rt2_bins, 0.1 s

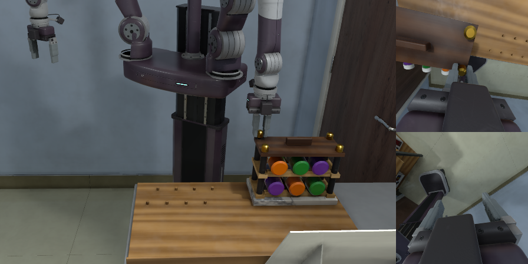R 213 -512 317, 0 0 -100, 0 -100 0, 94. L 204 383 218, 0 0 -100, 52 -86 0, 21. Base. Camera 1273 692 752, -80 -40 -44, -46 89 4

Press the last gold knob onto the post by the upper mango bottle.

0 128 128 128 128 128 128 0 128 128 126 128 128 128 255 128 128 128
